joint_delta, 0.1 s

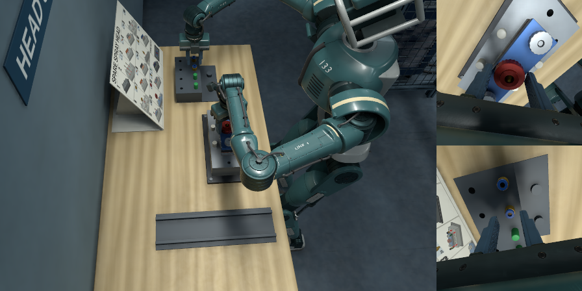R joints 89 45 -96 88 -91 83 -54, 516 -248 103, 0 0 -100, -99 -11 0, 35. L joints 87 33 -90 114 87 -89 -157, 386 85 128, 0 0 -100, -85 -52 0, 54. Torso joints 440. Base. Camera 452 875 1179, -3 -56 -83, -100 -2 5

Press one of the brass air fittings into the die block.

R493499497498495492500500 L501500493500498506575500 T503
